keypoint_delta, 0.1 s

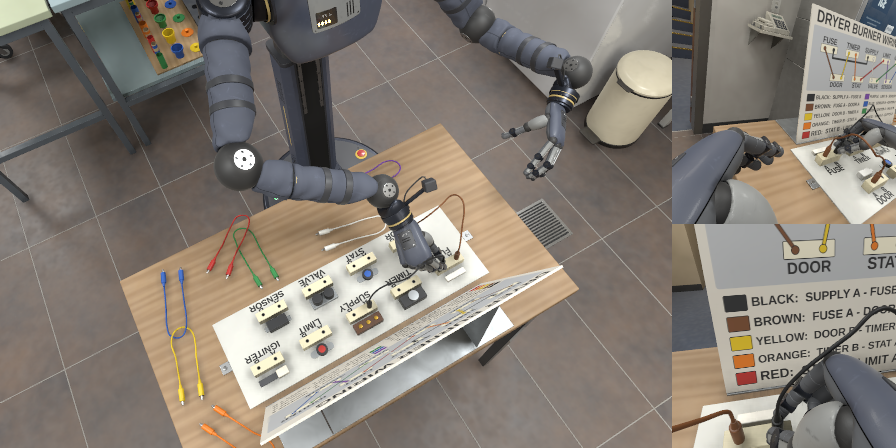R 195 1082 460, 61 79 -2, 4 -6 -100, 0, tips 15 37 124, 16 59 126, 7 45 63, -10 43 56, -22 42 51. L 380 991 690, -76 59 -27, -27 9 96, 96, tips 15 12 123, 21 -106 124, 4 -106 125, -13 -107 122, -28 -104 102. Camera 1131, -4 89 46, 100 4 0

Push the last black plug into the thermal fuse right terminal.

R499499500501500496501501505i500501500m500500500r500500500l500500501 L500500500
